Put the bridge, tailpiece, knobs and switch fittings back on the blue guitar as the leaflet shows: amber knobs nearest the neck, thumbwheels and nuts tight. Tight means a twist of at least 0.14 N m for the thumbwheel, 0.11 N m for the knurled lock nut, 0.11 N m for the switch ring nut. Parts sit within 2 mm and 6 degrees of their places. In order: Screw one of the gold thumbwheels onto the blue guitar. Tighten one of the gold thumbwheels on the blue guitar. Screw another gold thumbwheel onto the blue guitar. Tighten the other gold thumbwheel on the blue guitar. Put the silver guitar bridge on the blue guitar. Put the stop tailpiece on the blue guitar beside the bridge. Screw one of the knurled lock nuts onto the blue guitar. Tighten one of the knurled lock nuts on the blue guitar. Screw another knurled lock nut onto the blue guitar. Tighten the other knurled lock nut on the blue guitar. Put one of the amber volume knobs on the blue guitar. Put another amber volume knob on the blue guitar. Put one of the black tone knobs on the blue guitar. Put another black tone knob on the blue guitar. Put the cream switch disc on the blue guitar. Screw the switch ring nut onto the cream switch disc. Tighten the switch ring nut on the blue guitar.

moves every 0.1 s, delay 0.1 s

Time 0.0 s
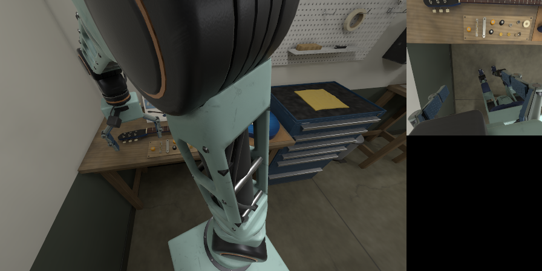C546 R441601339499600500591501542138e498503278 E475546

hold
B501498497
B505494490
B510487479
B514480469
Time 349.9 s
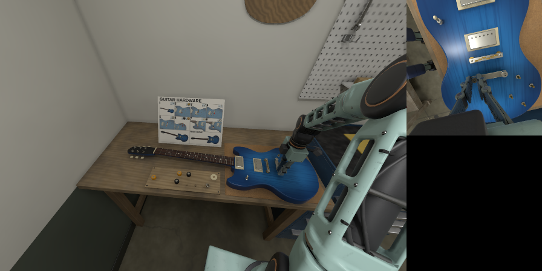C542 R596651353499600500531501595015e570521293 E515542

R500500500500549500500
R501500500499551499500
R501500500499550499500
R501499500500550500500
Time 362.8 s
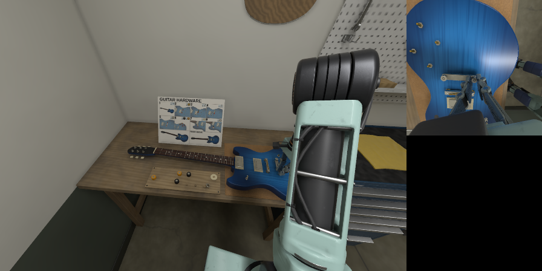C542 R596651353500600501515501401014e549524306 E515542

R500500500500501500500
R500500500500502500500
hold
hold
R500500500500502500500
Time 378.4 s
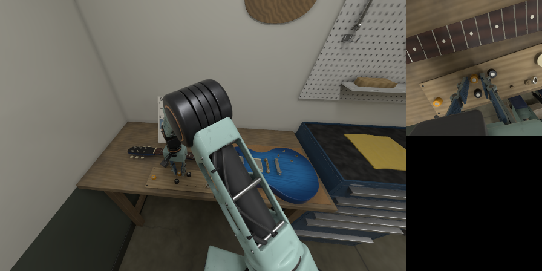C542 R468664360499600501599501484033e497534302 E515542

R500500500500499500484
hold
hold
hold
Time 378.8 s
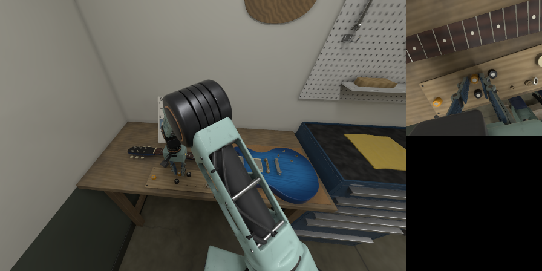C542 R468664360499600501599501485023e497534302 E515542

hold
hold
R500500500500500500493
R500500500500500500504
hold
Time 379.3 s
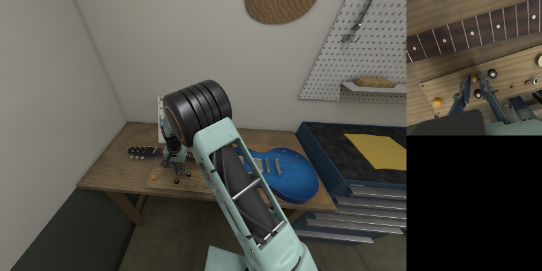C542 R468664360499600501599501485022e497534302 E515542

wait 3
R500497500
R500493500
R500490500
R499488500
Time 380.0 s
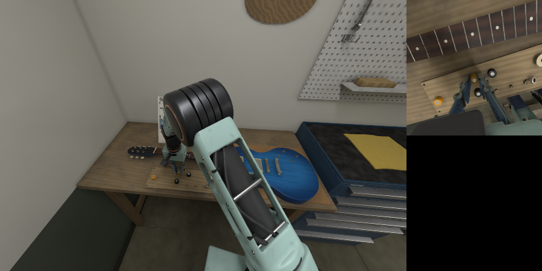C542 R468661360499600501599501485022e498533301 E515542

R499483500
R500477500
R501474499
R502474499
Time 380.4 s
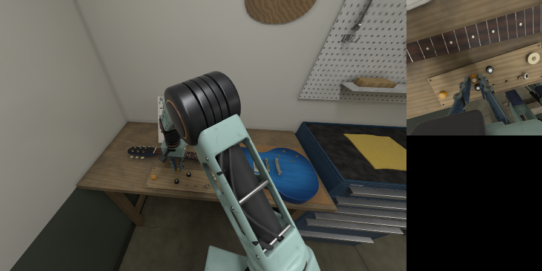C542 R468652360499600501599501485022e500528298 E515542

R506475500500501500500
R512477502
R519482504500501500500
R524486505499502499500
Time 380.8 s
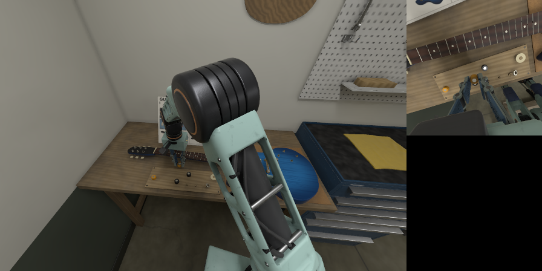C542 R473642361499600502599501484022e504523294 E515542

R529490505499502499500
R533492506500502500500
R535495505500502500500
R537497506500502500500
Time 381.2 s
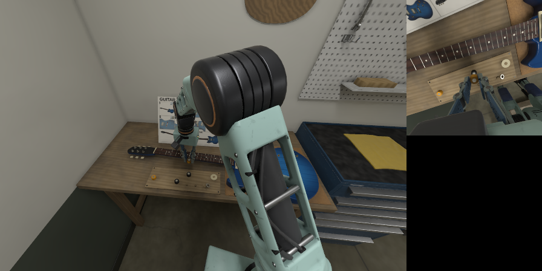C542 R486638363499600501598501480022e511520294 E515542

R539498507500502499500
R540499508500502499500
R540500508500502500500
R541501508500502500500
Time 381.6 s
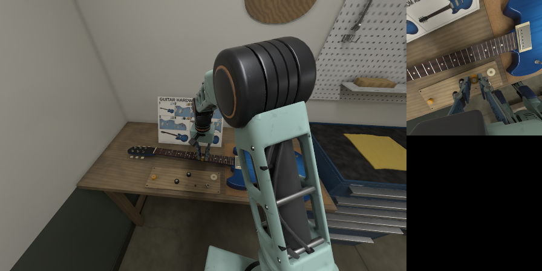C542 R504638366499600501597501478022e518518295 E515542

R542500507500502500500
R542500507500503499500
R543500508500503499500
R546501509500502499500
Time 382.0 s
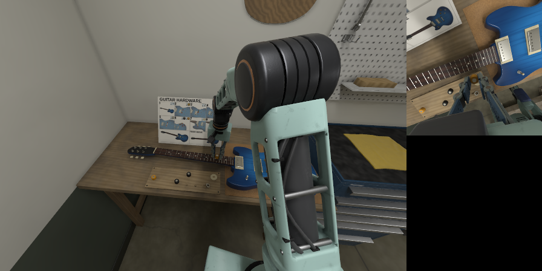C542 R522638369500600501596501474022e525518297 E515542

R546501507500502500500
R545500506500503500500e513502506
R546499507500503500500
R547500508500502499500
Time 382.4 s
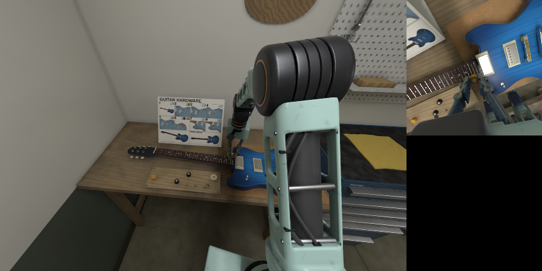C542 R540638372499600501596501471022e530519299 E515542

R545501507500502499500
R544501506501503500500
R542499507501503500500
R543498509
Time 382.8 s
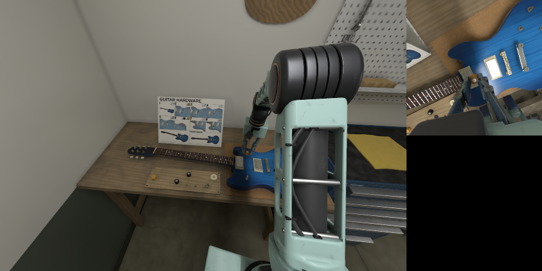C542 R562638375499600501594501467022e539522304 E515542

R541500509500502499500
R539501507
R537500506500502500500
R536499506500502500500
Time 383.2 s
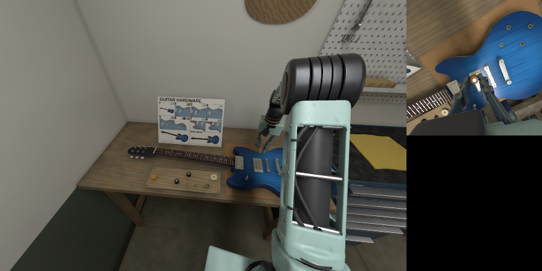C542 R580638378500600501593501464022e547526308 E515542

R534500506500502500500
R532502505501502500500
R531502505501502499500
R531503504500502499500
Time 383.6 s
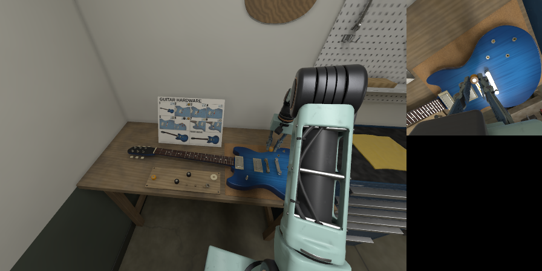C542 R594639381500600501592501461022e554531312 E515542

R529504504
R528506504500501500500
R523511503
R517517503501501499500
